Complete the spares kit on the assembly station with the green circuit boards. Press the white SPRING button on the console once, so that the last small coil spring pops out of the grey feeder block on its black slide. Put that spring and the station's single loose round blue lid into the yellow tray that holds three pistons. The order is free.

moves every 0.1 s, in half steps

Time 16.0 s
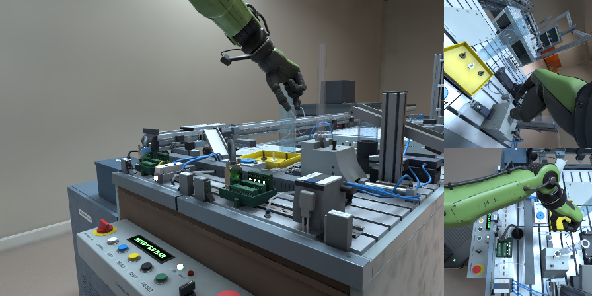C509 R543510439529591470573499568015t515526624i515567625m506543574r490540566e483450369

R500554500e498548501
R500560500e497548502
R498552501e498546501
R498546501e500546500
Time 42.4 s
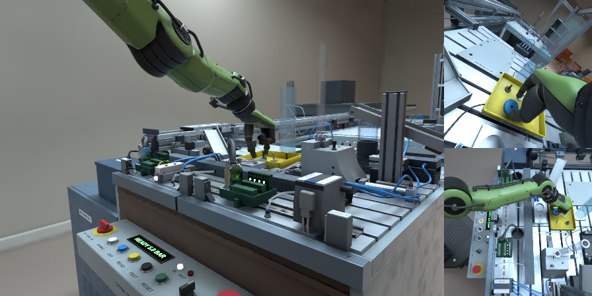C509 R527543473509600504580491560020t515523624i515571625m507544574r490540566e473479391

R499460498503504498500t500497500i500503500
R499454498503504498500
R495454496503504498500t500497500
R494452495503504498500t500496500i500503500
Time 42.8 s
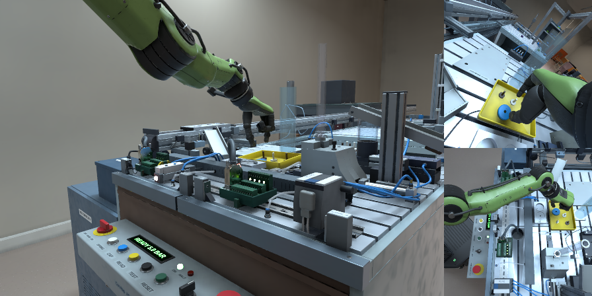C509 R526533472511599506581488557024t515520624i515574625m507544574r490540566e475481386

R492452493503504498500
R491452492505504496500t500495500i500505500
R487456490503504498500t501498500i500503500
R485458486503504498500t501495500i500506500
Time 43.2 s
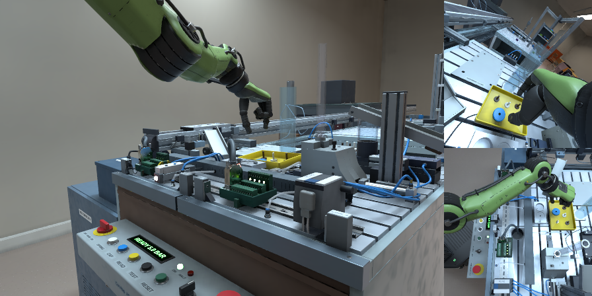C509 R524523470513599508583484554031t515515624i515579626m507544574r490540566e477482381

R482460483503504498500t500497500i500502500
R479462478503504498500t500494500i500506500
R475464476503504498500t500497500i500502500
R472468473503502498500t500493500i500506500
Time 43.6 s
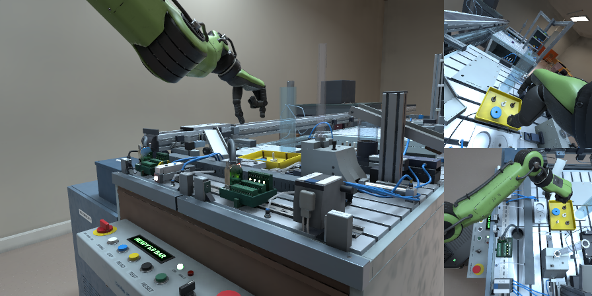C509 R520515466516598511584481551039t515510624i515584626m507544574r490540566e480483375

R471472472503502498500t500497500i500503500
R471476472t500493500i500507500
R474482475502500499500t500497500i500503500
R478488481t500494500i500506500
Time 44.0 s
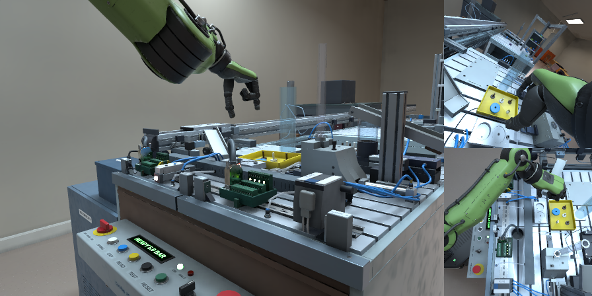C509 R515511460518598512584478550048t515504624i515590626m507544574r490540566e482484368

R484492485500500500500
R489494488500500500500t500494500i500506500
R492496493
hold
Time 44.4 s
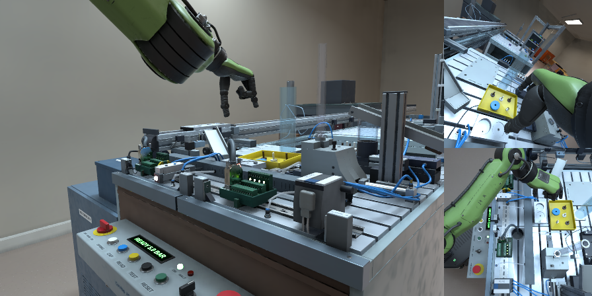C509 R513510458518598512584478550058t515497624i515597626m507544574r490540566e483484366

hold
hold
hold
hold
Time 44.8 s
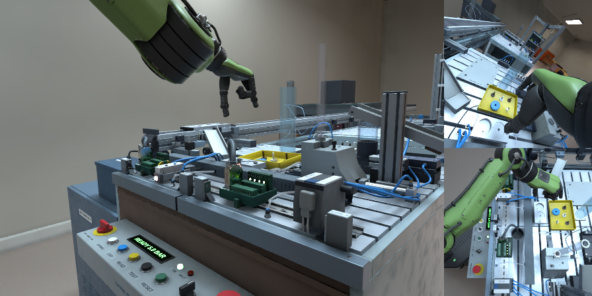C509 R512510458518598512584478550059t515497624i515597626m507544574r490540566e483484366

hold
hold
hold
hold
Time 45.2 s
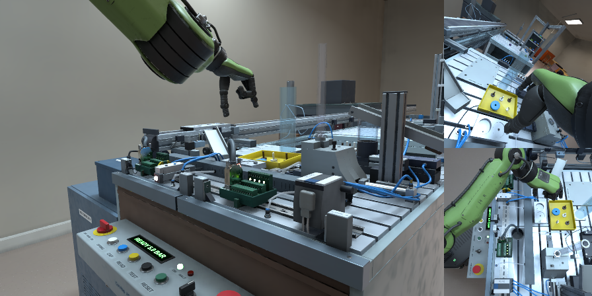C509 R512510458518598512584478550059t515497624i515597626m507544574r490540566e483484366

done
